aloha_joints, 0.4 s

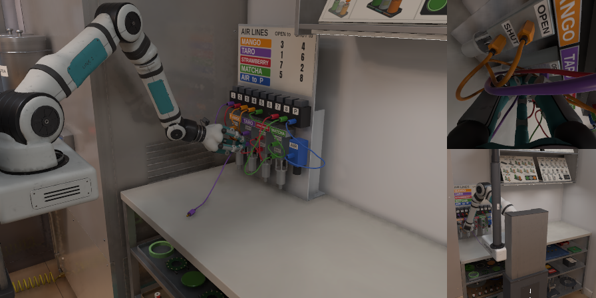R joints -24 51 101 -130 50 -127, 767 151 148, 91 -24 -34, -17 -96 24, 8, tips 0 -10 147, 9 -2 147, 7 11 149, -7 12 149, -12 -3 148. Torso joints 764. Base. Camera -90 -938 594, 55 77 -32, 81 -59 0
[-0.415, 0.888, 1.766, -2.266, 0.876, -2.219, 0.05, 0.000, -0.010, 0.147, 0.009, -0.002, 0.147, 0.007, 0.011, 0.149, -0.007, 0.012, 0.149, -0.012, -0.003, 0.148, 0.764, 0.000, 0.000, 0.000]

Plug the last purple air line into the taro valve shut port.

[-0.418, 0.879, 1.786, -2.270, 0.884, -2.209, 0.00, 0.000, -0.005, 0.146, 0.000, 0.000, 0.142, 0.004, 0.005, 0.146, 0.000, 0.000, 0.142, -0.001, 0.000, 0.143, 0.764, 0.000, 0.000, 0.000]
